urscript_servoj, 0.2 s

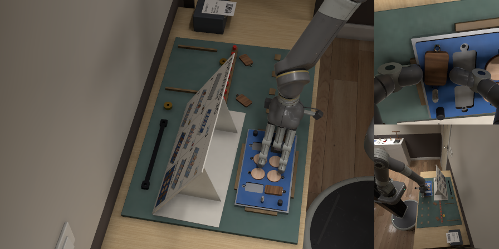R joints 8 22 34 136 -31 31 -60, 394 153 36, -1 3 -100, -12 99 3, 32, tips 0 -29 158, 30 125 157, 0 26 160, -30 125 157. Torso joints 730. Base. Camera 86 1221 1487, 32 -53 -78, -88 -47 -4
servoj([0.1406, 0.3797, 0.5924, 2.3747, -0.5434, 0.5481, -1.0460])
rq_move(201)
set_thumb([0.000, -0.029, 0.158])
set_index([0.030, 0.125, 0.157])
set_middle([0.000, 0.026, 0.160])
set_ring([-0.030, 0.125, 0.157])
set_torso([0.730])
set_base([0.000, 0.000, 0.0000])

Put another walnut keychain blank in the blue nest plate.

servoj([0.1314, 0.3848, 0.5832, 2.3767, -0.5517, 0.5367, -1.0316])
rq_move(200)
set_middle([0.000, 0.027, 0.160])
set_base([0.000, 0.000, -0.0002])
